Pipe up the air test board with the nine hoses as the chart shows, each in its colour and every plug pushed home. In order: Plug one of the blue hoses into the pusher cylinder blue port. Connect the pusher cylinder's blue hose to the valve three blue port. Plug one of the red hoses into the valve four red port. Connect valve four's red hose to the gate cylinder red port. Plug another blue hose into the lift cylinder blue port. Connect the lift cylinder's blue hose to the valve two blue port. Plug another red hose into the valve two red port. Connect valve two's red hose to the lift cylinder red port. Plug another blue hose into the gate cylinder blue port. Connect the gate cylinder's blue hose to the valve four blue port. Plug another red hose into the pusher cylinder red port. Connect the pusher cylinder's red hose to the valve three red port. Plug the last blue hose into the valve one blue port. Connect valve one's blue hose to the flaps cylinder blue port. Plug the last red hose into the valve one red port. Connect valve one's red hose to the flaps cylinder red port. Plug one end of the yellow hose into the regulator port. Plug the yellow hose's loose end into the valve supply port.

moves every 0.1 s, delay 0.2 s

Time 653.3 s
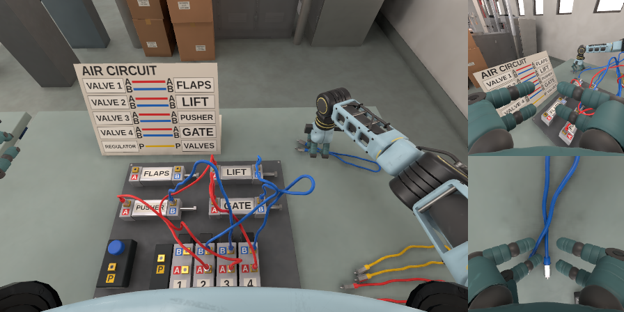C558 R573660361507600499486500401026t519479609i519521609m481521609r481486625e585585289 L401578315572521566567499426026t519521609i519479609m481479609r481521609e388505241 E500557

R505496509r500499502
R502492504r500499502
R499487496r500499502
R496484488r500498502
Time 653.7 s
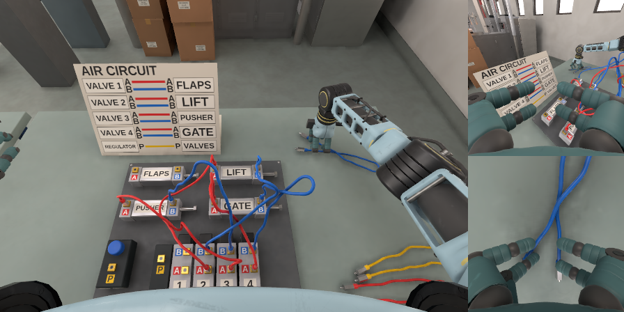C558 R576660366507600499486500401026t519479609i519521609m481521609r481481627e579582293 L401578315572521566567499426026t519521609i519479609m481479609r481521609e388505241 E500557

R492485482r500498502
R486491481r500497502
R486496485
hold
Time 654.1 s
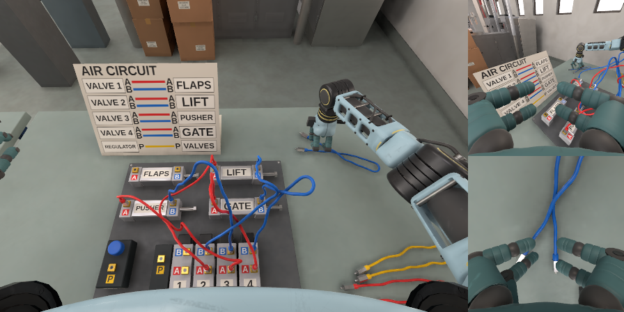C558 R574655364508600500486501401026t519479609i519521609m481521609r481479630e585583290 L401578315572521566567499426026t519521609i519479609m481479609r481521609e388505241 E500557

hold
hold
hold
hold
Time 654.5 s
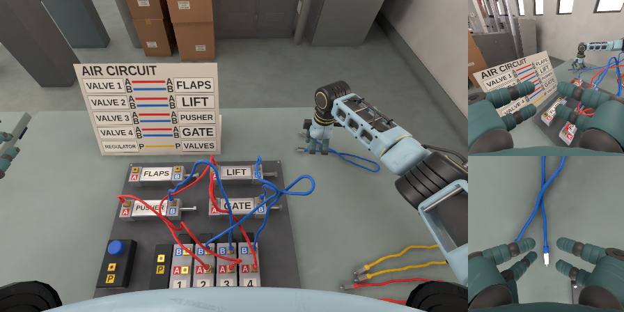C558 R571654360508600500486501401026t519479609i519521609m481521609r481477631e587584288 L401578315572521566567499426026t519521609i519479609m481479609r481521609e388505241 E500557

R499503498500498500500r500491488
R497507499499497500500r500494482
R497511499r500496483
R499511499r500501488
R501511499r500505492
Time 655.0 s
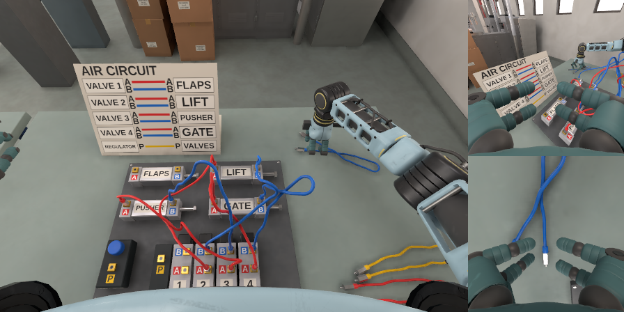C558 R570655360508600499487500401026t519479609i519521609m481521609r481473622e587585288 L401578315572521566567499426026t519521609i519479609m481479609r481521609e388505241 E500557

R502510499i500499500m500499500r500499501
R502509499t500502498i500496498m500496498r500502500
R502508499t500499500i500501500m500499500r500504498
R501508499t500499500i500501500m500501500
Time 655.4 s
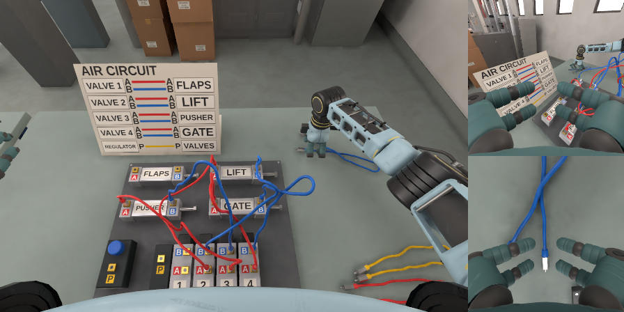C558 R570659360508600498488499401026t519479609i519521609m481521609r481475611e584586289 L401578315572521566567499426026t519521609i519479609m481479609r481521609e388505241 E500557

R501507499t500499501i500502501
R501506499
R501505499
R501505498
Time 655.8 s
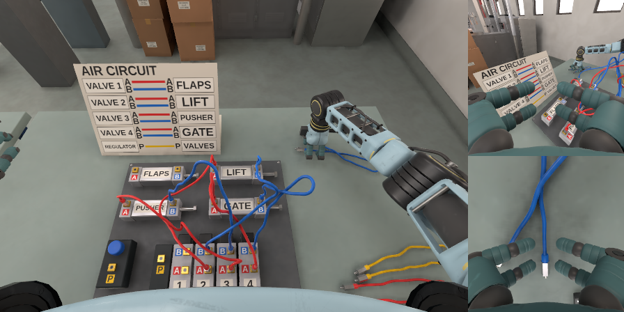C558 R570662360508600498488499401026t519479609i519521609m481520609r481478609e583586289 L401578315572521566567499426026t519521609i519479609m481479609r481521609e388505241 E500557

R502505498
R502505499
R501504499
R501504499
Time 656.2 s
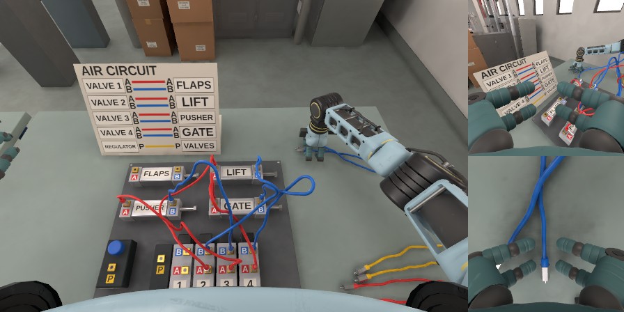C558 R570664360508600498488499401026t519479609i519521609m481521609r481478609e582587289 L401578315572521566567499426026t519521609i519479609m481479609r481521609e388505241 E500557

R501503499
R501503499r500500501
Rm500500501
hold
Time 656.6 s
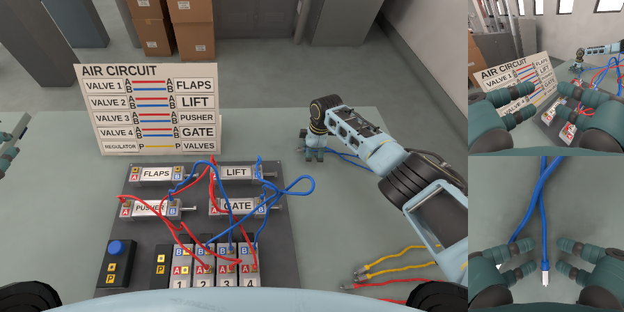C558 R570666360508600499488500401026t519479609i519521609m481521608r481479608e581587290 L401578315572521566567499426026t519521609i519479609m481479609r481521609e388505241 E500557

hold
R502503498t500505500i500495500m500496501r500504501
R503503498
Rt500505500i500495500m500496501r500504501
Rt500505500i500495500m500496501r500504501
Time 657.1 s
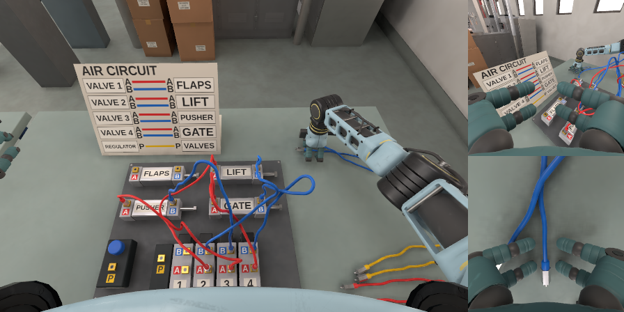C558 R570666361507600499488500401024t519480609i519520609m481520608r481480608e581587290 L401578315572521566567499426026t519521609i519479609m481479609r481521609e388505241 E500557

Rt500505500i500495500m500496501r500504501
Rt500505500i500495500
Rt500505500i500495500m500497502r500503502
Rt500505500i500495500m500497502r500503502
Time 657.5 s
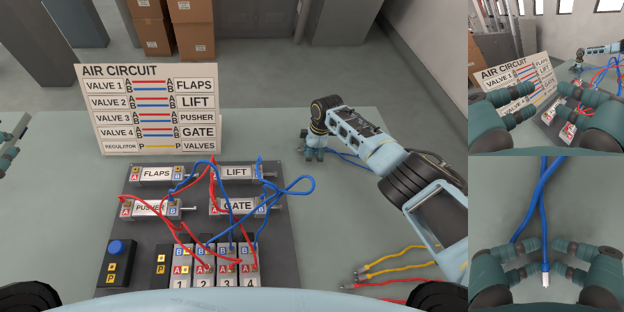C558 R571666361507600499488500401011t519487609i519514609m481514608r481486607e581587290 L401578315572521566567499426026t519521609i519479609m481479609r481521609e388505241 E500557

Rt500505500i500495500m500502502r500498502
Rt500506499i500495499m500502501
Rt500502498i500497498m500498500r500502500
Rt500506495i500491493m500492497r500508497
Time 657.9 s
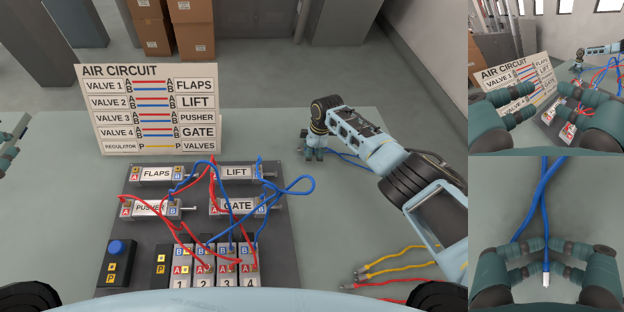C558 R571666361507600499488500401002t519492610i519510610m481512608r481488608e581587290 L401578315572521566567499426026t519521609i519479609m481479609r481521609e388505241 E500557

Rt500509492i500486488m500487492r500512492
Rt500510491i500485487m500487491r500513491
hold
Rt500509492i500486488
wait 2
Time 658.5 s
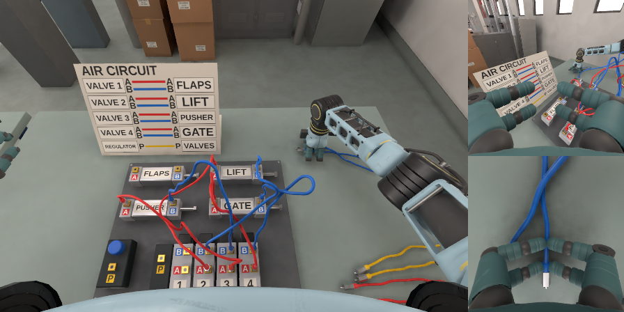C558 R571666360508600499488500401000t519493609i519508609m481510607r481490607e581587290 L401578315572521566567499426026t519521609i519479609m481479609r481521609e388505241 E500557

R501496498
R500491498
R500482499
R500477499
R501481498
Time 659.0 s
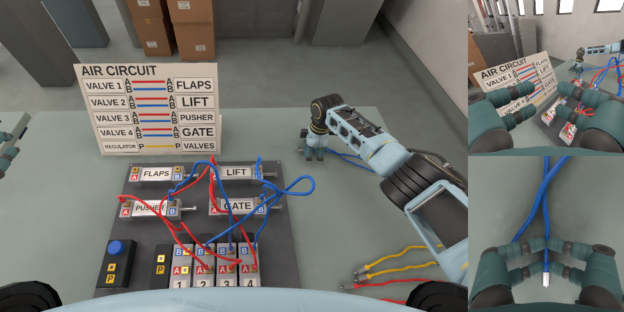C558 R571664360508600499488499401000t519493609i519508609m481510607r481490607e582587289 L401578315572521566567499426026t519521609i519479609m481479609r481521609e388505241 E500557

hold
hold
hold
hold
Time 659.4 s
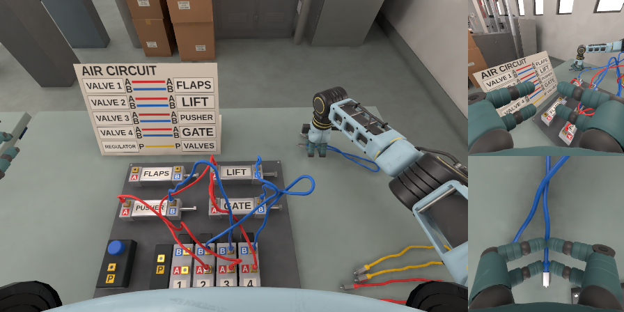C558 R571659360508600499488500401000t519493609i519508609m481510607r481490607e585586288 L401578315572521566567499426026t519521609i519479609m481479609r481521609e388505241 E500557

hold
R501485498500503501500e507493501
R503471497499508504500
R505454494497517509500
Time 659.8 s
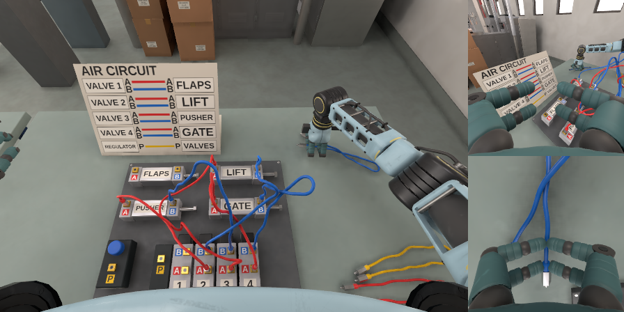C558 R571659360508600498488499401000t519493609i519508609m481510607r481490607e585586288 L401578315572521566567499426026t519521609i519479609m481479609r481521609e388505241 E500557

R506445491494527514500
R508438489492534517500
R509434487490537519500
R510432485489538520500
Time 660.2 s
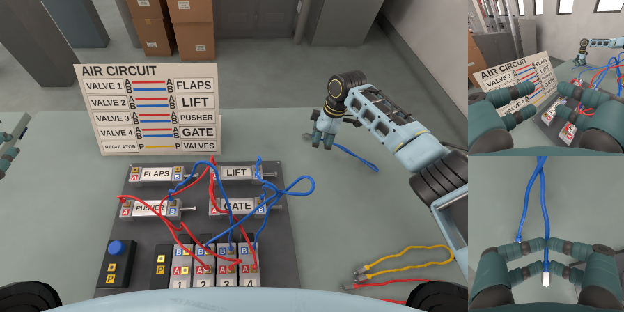C558 R572643358496600495467494406000t519493609i519508609m481510607r481490607e592582287 L401578315572521566567499426026t519521609i519479609m481479609r481521609e388505241 E500557

R510430485488538520500
R510430485487537519500
R509430485486536519500e521483491
R507430486486535519500e522479490
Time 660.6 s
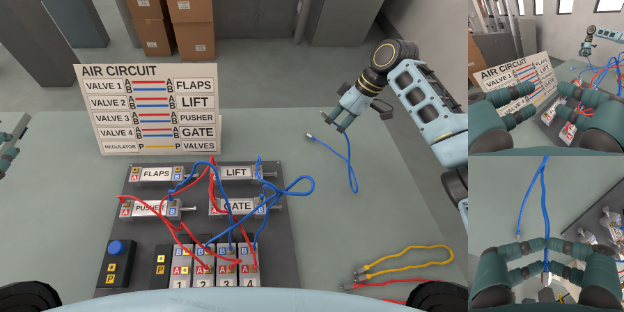C558 R574620354470595491433473431000t519493609i519508609m481510607r481490608e600578283 L401578315572521566567499426026t519521609i519479609m481479609r481521609e388505241 E500557

R505429487485535519500e523475489
R502428489485534519500i500486489e518478491
R500428490484532518500e514481492
R497428492484530518500
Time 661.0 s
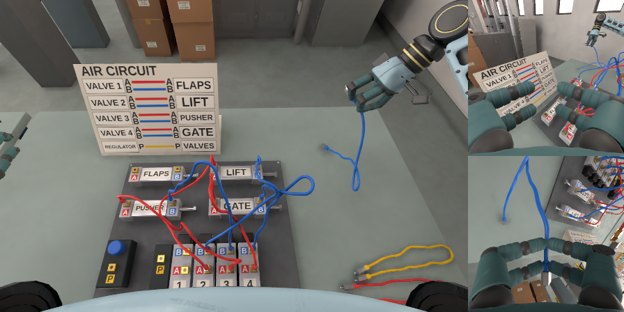C558 R575596350447585495420449469000t519493609i519508609m481510607r481490608e608572279 L401578315572521566567499426026t519521609i519479609m481479609r481521609e388505241 E500557

R495429493483529518500
R492429494483528519500
R491429494482527519500
R490428495482525519500
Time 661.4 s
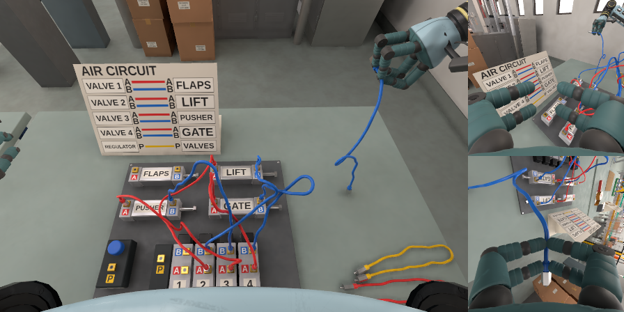C558 R574571348431572503428431509000t519493609i519508609m481510607r481490608e612566277 L401578315572521566567499426026t519521609i519479609m481479609r481521609e388505241 E500557

R488429496481524518500
R487429497481523518500
R486430498481523519500e499481506
R485430498481523520500
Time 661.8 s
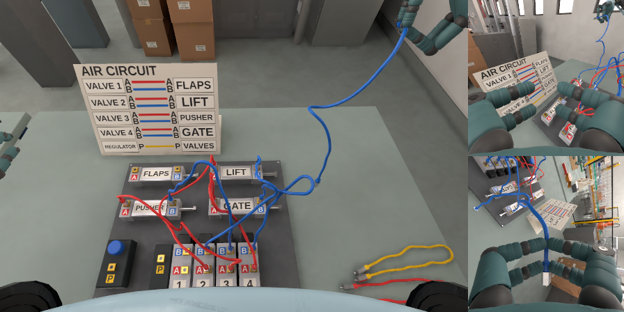C558 R570547347419558512452424543000t519493609i519508609m481510607r481490608e613561278 L401578315572521566567499426026t519521609i519479609m481479609r481521609e388505241 E500557

R484430498480522520500
R482430498480522520500
R481430499480521521500
R479430500480521522500
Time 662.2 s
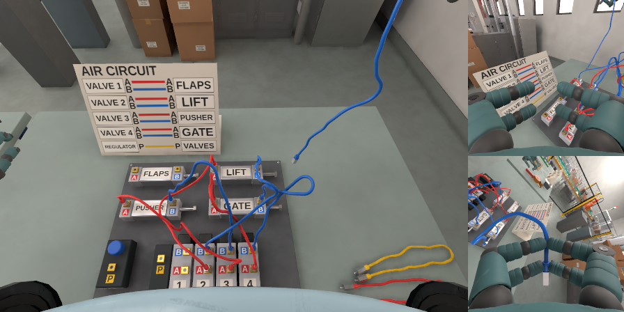C558 R564523347413543523483430569000t519493609i519508609m481510607r481490608e612554280 L401578315572521566567499426026t519521609i519479609m481479609r481521609e388505241 E500557

R479431500480521523500
R478431500480521524500
R477432499480521525500
R476432500480521526500
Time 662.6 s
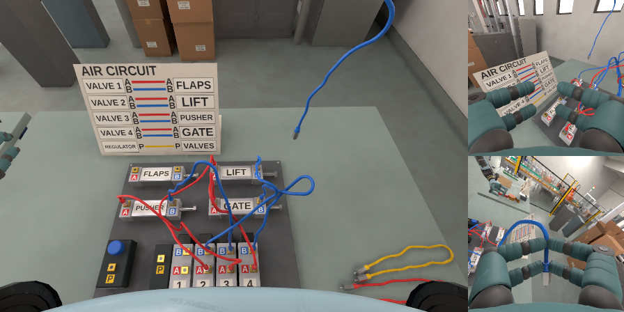C558 R557499348411529536518449584000t519493609i519508609m481510607r481490608e609547283 L401578315572521566567499426026t519521609i519479609m481479609r481521609e388505241 E500557

R476434499480520526500
R477438499482519526500
R479446498485516524500
R486463498491511518500
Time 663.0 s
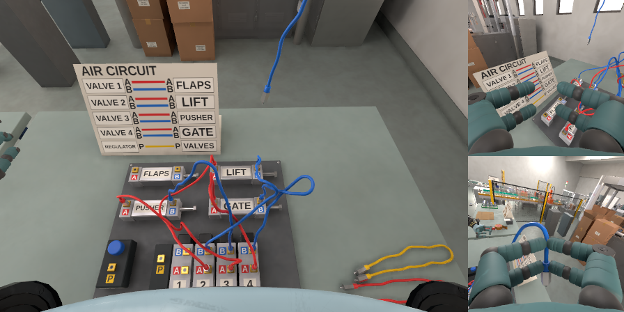C558 R549476349416515552549480585000t519493609i519508609m481510607r481490608e605537286 L401578315572521566567499426026t519521609i519479609m481479609r481521609e388505241 E500557

R493480498496506510500
hold
hold
hold
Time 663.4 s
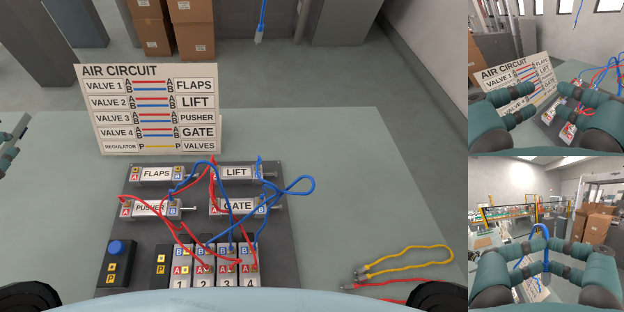C558 R545464349421506561561499579000t519493609i519508609m481510607r481490608e603531287 L401578315572521566567499426026t519521609i519479609m481479609r481521609e388505241 E500557

hold
hold
hold
R501499497
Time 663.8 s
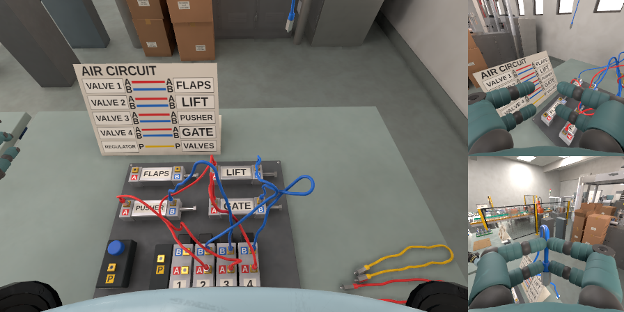C558 R544464349421505561561499579000t519493609i519508609m481510607r481490608e602531287 L401578315572521566567499426026t519521609i519479609m481479609r481521609e388505241 E500557

hold
hold
hold
hold
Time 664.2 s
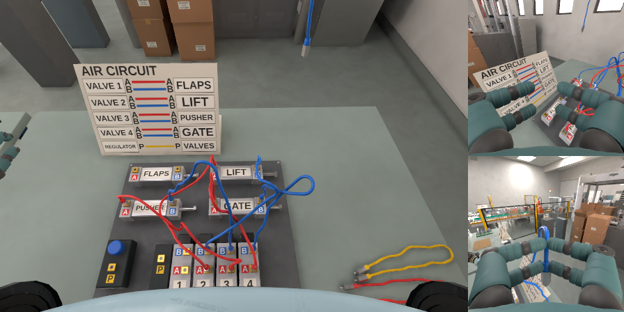C558 R544464349421505561561499579000t519493609i519508609m481510607r481490608e602531287 L401578315572521566567499426026t519521609i519479609m481479609r481521609e388505241 E500557

hold
hold
hold
hold
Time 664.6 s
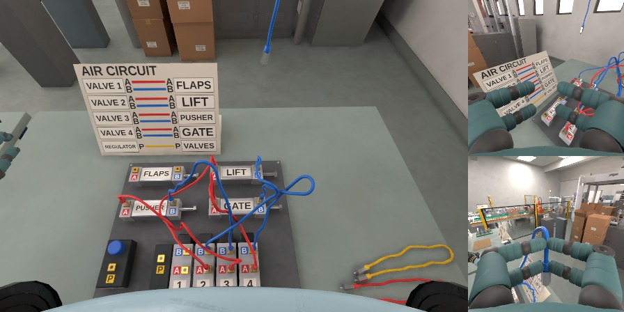C558 R544464349421505561561499579000t519493609i519508609m481510607r481490608e602531287 L401578315572521566567499426026t519521609i519479609m481479609r481521609e388505241 E500557

hold
hold
hold
hold
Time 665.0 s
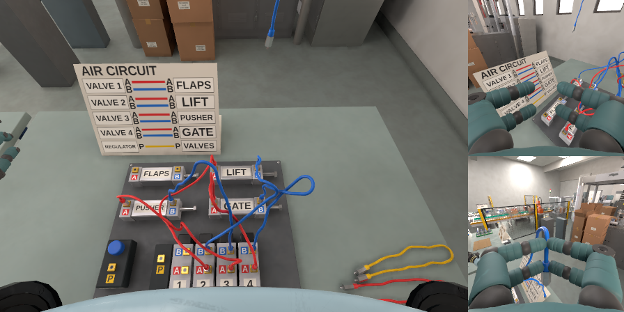C558 R544464349421505561561499579000t519493609i519508609m481510607r481490608e602531287 L401578315572521566567499426026t519521609i519479609m481479609r481521609e388505241 E500557

hold
hold
hold
B499502500
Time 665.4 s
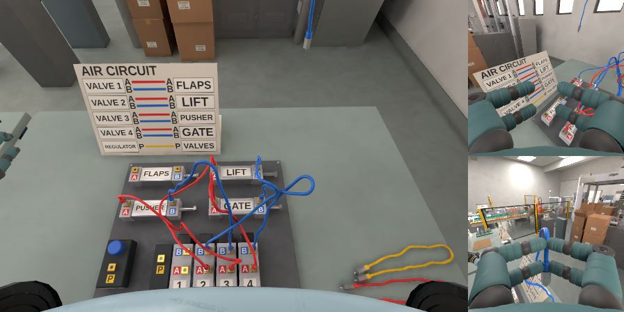C558 R544464349421505561561499579000t519493609i519508609m481510607r481490608e602531287 L401578315572521566567499426026t519521609i519479609m481479609r481521609e388505241 E500557

B499504500
B498505500
B498506500
B497507500
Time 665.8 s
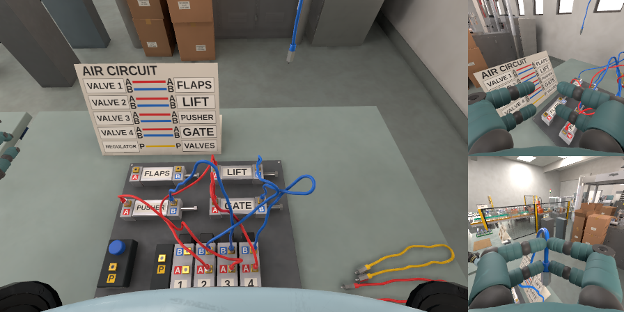C558 R545464349421505561561499579000t519493609i519508609m481510607r481490608e602531287 L401578315572521566567500426026t519521609i519479609m481479609r481521609e388505241 E500557

B497508500
B496509500
B496510500
B497510500
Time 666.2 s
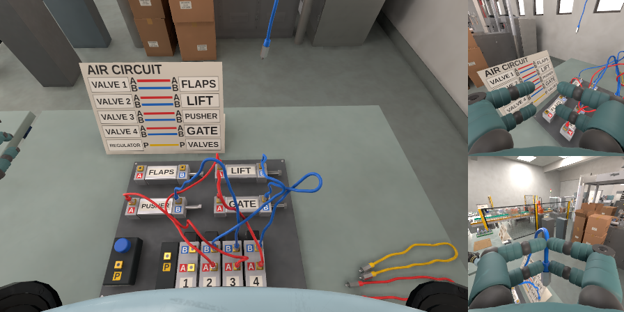C558 R544464349421505561561499579000t519493609i519508609m481510607r481490608e603531287 L401578315572521566567499426026t519521609i519479609m481479609r481521609e389505241 E500557

B497509500
B496509500
B496509500
B497508500
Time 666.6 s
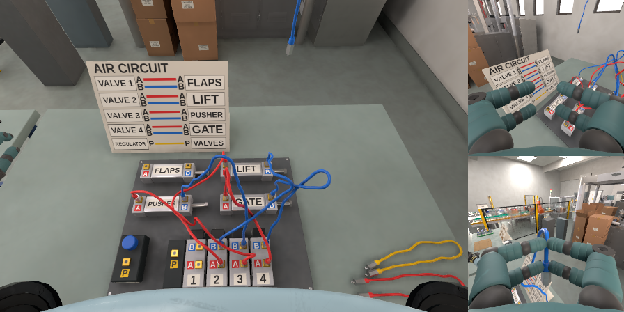C558 R544464349421505561561499579000t519493609i519508609m481510607r481490608e603531287 L401578315572521566567499426026t519521609i519479609m481479609r481521609e389505241 E500557

B498506500
B498505500
B498504500
B499503500
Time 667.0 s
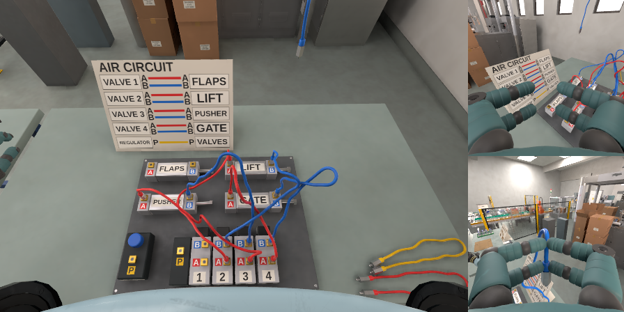C558 R544464349421505561561499579000t519493609i519508609m481510607r481490608e603531287 L401578315572521566567499426026t519521609i519479609m481479609r481521609e389505241 E500557

hold
hold
B499502500
B499504500
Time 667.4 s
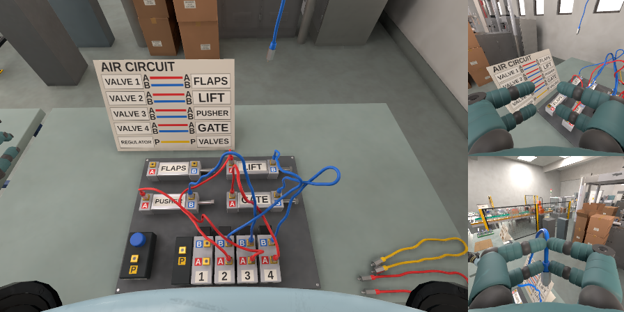C558 R544464349421505561561499579000t519493609i519508609m481510607r481490608e603531287 L401578315572521566567499426026t519521609i519479609m481479609r481521609e388505241 E500557

B498505500
B498506500
B497507500
B497508500
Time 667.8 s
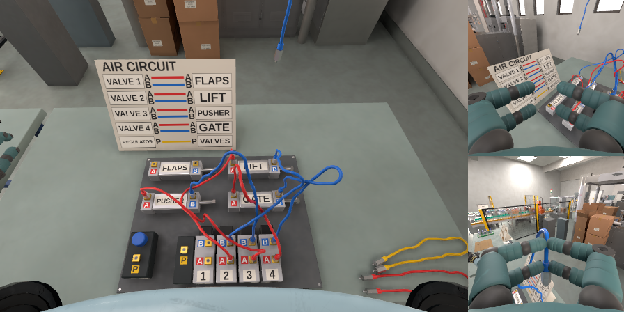C558 R544464349421505561561499579000t519493609i519508609m481510607r481490608e603531287 L401578315572521566567499426026t519521609i519479609m481479609r481521609e388505241 E500557

B496509500
B496510500
B496510500
B497509500
